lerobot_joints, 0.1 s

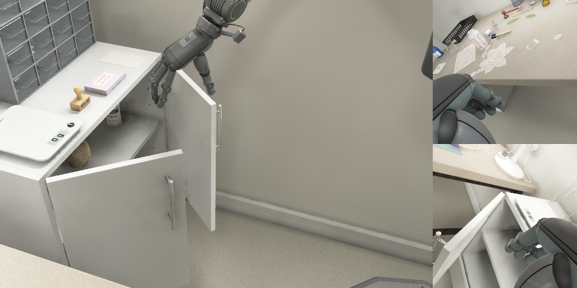R joints -23 75 116 51 -42 29, 428 -591 887, 1 0 -100, 100 -1 1, 114, tips 18 -13 147, 25 124 148, 5 125 149, -15 125 145, -33 123 122. L joints 34 14 98 10 -94 11, 729 264 946, 0 0 -100, -100 0 0, 114, tips 18 13 147, 25 -124 148, 5 -124 149, -15 -125 145, -33 -123 122. Torso joints 780. Camera 789 361 1540, -33 -71 -62, -91 42 1
{"right_j1.pos": -22.8, "right_j2.pos": 75.2, "right_j3.pos": 115.7, "right_j4.pos": 50.7, "right_j5.pos": -41.5, "right_j6.pos": 28.9, "right_grip.pos": 100, "right_thumb_x.pos": 17.7, "right_thumb_y.pos": -12.6, "right_thumb_z.pos": 147.0, "right_index_x.pos": 25.1, "right_index_y.pos": 124.1, "right_index_z.pos": 148.4, "right_middle_x.pos": 4.7, "right_middle_y.pos": 124.6, "right_middle_z.pos": 149.1, "right_ring_x.pos": -14.9, "right_ring_y.pos": 125.1, "right_ring_z.pos": 144.7, "right_little_x.pos": -33.4, "right_little_y.pos": 122.9, "right_little_z.pos": 122.4, "left_j1.pos": 34.4, "left_j2.pos": 14.0, "left_j3.pos": 98.1, "left_j4.pos": 10.4, "left_j5.pos": -94.2, "left_j6.pos": 11.1, "left_grip.pos": 100, "left_thumb_x.pos": 17.9, "left_thumb_y.pos": 12.6, "left_thumb_z.pos": 147.0, "left_index_x.pos": 25.1, "left_index_y.pos": -124.1, "left_index_z.pos": 148.4, "left_middle_x.pos": 4.8, "left_middle_y.pos": -124.5, "left_middle_z.pos": 149.1, "left_ring_x.pos": -14.9, "left_ring_y.pos": -125.3, "left_ring_z.pos": 144.6, "left_little_x.pos": -33.4, "left_little_y.pos": -123.0, "left_little_z.pos": 122.4, "t1.pos": 780.0}

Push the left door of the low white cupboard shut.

{"right_j1.pos": -17.3, "right_j2.pos": 64.0, "right_j3.pos": 119.8, "right_j4.pos": 37.6, "right_j5.pos": -52.2, "right_j6.pos": 34.6, "right_grip.pos": 100, "right_thumb_x.pos": 17.7, "right_thumb_y.pos": -12.6, "right_thumb_z.pos": 147.0, "right_index_x.pos": 25.1, "right_index_y.pos": 124.1, "right_index_z.pos": 148.4, "right_middle_x.pos": 4.7, "right_middle_y.pos": 124.6, "right_middle_z.pos": 149.1, "right_ring_x.pos": -14.9, "right_ring_y.pos": 125.1, "right_ring_z.pos": 144.7, "right_little_x.pos": -33.4, "right_little_y.pos": 122.9, "right_little_z.pos": 122.4, "left_j1.pos": 34.4, "left_j2.pos": 14.0, "left_j3.pos": 98.1, "left_j4.pos": 10.5, "left_j5.pos": -94.2, "left_j6.pos": 11.1, "left_grip.pos": 100, "left_thumb_x.pos": 17.9, "left_thumb_y.pos": 12.6, "left_thumb_z.pos": 147.0, "left_index_x.pos": 25.1, "left_index_y.pos": -124.1, "left_index_z.pos": 148.4, "left_middle_x.pos": 4.8, "left_middle_y.pos": -124.5, "left_middle_z.pos": 149.1, "left_ring_x.pos": -15.0, "left_ring_y.pos": -125.3, "left_ring_z.pos": 144.6, "left_little_x.pos": -33.4, "left_little_y.pos": -123.0, "left_little_z.pos": 122.4, "t1.pos": 779.9}
